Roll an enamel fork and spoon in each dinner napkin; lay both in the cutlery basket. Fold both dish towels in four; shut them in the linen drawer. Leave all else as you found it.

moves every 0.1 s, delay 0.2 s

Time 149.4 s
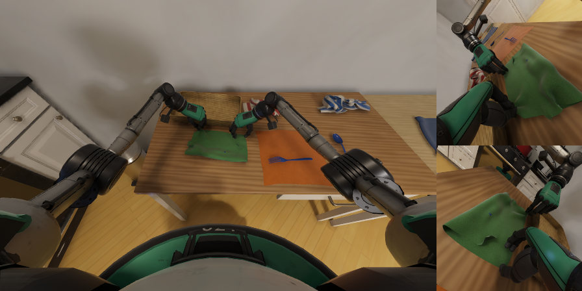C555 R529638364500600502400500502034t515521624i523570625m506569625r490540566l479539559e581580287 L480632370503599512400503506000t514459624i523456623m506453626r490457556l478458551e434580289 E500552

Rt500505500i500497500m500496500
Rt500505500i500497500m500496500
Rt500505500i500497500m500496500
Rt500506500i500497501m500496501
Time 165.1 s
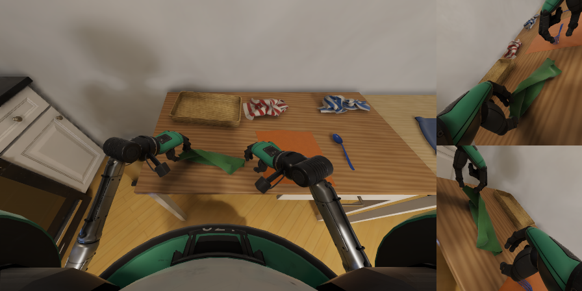C555 R534617314492599514457484589029t515525624i523569625m507569625r490540566l478539559e582600214 L469618324507599513444515418029t515475625i524431625m506431625r490460566l478461560e427603225 E500552

hold
hold
hold
hold
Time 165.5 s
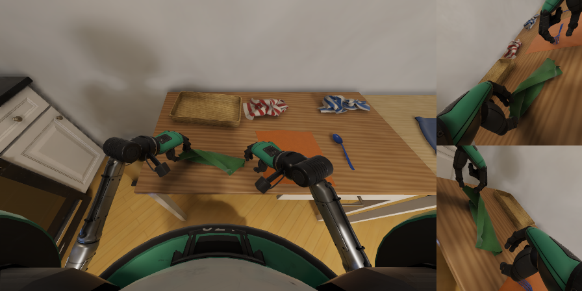C555 R534617314492599514457484589029t515525624i523569625m507569625r490540566l478539559e582600214 L469618324507599513444515418029t515475625i524431625m506431625r490460566l478461560e427603225 E500552

hold
hold
hold
hold
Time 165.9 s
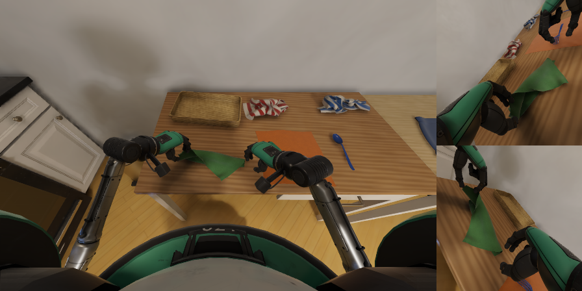C555 R534617314492599514457484589029t515525624i523569625m507569625r490540566l478539559e582600214 L469618324507599513444515418029t515475625i524431625m506431625r490460566l478461560e427603225 E500552

hold
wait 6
L501504497499501501500t500505500i500496500m500496500
L501507494497502502500t500510500i500490500m500490500
L501508492496503502500t500515500i500485500m500485500
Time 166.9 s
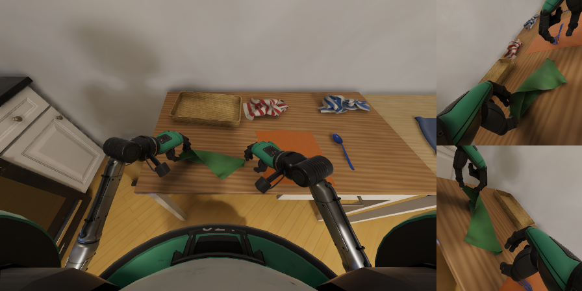C555 R534617314492599514457484589029t515525624i523569625m507569625r490540566l478539559e582600214 L469617324507599513444515418029t515475625i524431625m506431625r490460566l478461560e427603225 E500552

L501508493497502502500t500521499i500483500m500483500
L501508493497502502500t500526498i500482500m500482500
L501508492497502502500t500525498i500482500m500482500
L501507491496503502500t500517498i499487500m500483500
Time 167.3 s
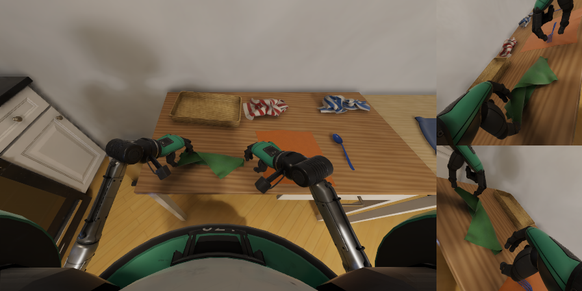C555 R534617314492599514457484589029t515525624i523569625m507569625r490540566l478539559e582600214 L469621321505600508441510420058t515489625i524416625m506416625r490460566l478461560e426603224 E500552

L502508491496503502500t500509498
L502508492497502502500t500501500i500495499
L501509493497502502500
L500509493e502500496
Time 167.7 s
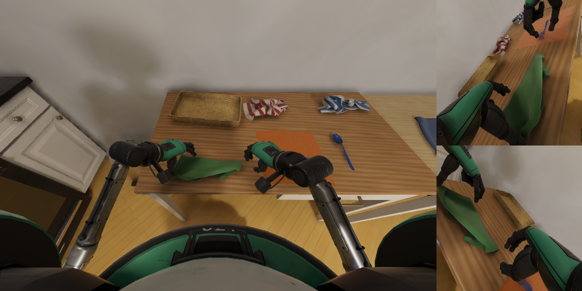C555 R534617314492599514457484589029t515525624i523569625m507569625r490540566l478539559e582600214 L470624317502600503438504422096t515513623i524398625m506395626r490460566l478461560e425602223 E500552

L500509494t500499500
L500509494
L500509494
L500510494
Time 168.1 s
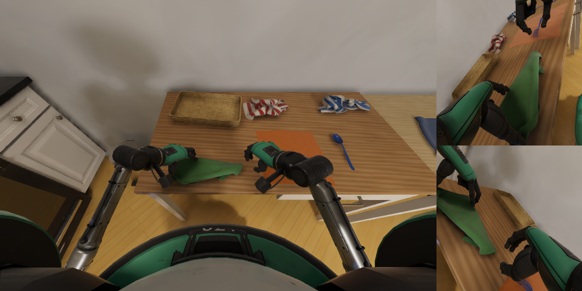C555 R534617314492599514457484589029t515525624i523569625m507569625r490540566l478539559e582600214 L470628314501600500437501423096t515512623i524394624m506394625r490460566l478461560e426602221 E500552

L500510495t500501500
L500510495
L500509495
L500505497
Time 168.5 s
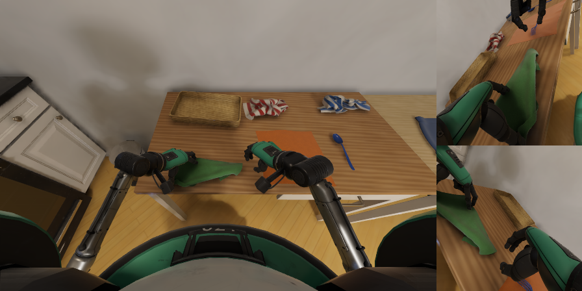C555 R534617314492599514457484589029t515525624i523569625m507569625r490540566l478539559e582600214 L470632312501600500437501423096t515512623i524394624m506394625r490460566l478461560e425601218 E500552

hold
hold
hold
L501496501
